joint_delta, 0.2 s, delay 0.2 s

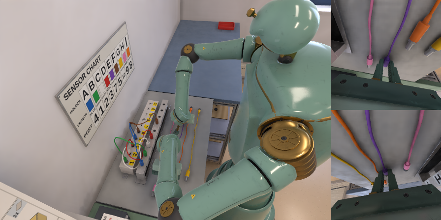R joints 89 9 -126 98 114 -110 41, 374 -157 19, 0 -59 -81, 100 0 0, 12. L joints 70 37 -98 109 98 -124 31, 386 230 19, 0 42 -91, -100 0 0, 14. Torso joints 322. Base. Camera 269 549 836, 20 -67 -72, -97 -24 -5

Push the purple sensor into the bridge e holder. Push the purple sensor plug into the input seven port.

R506503502508502501502488 L505503500509504498503486
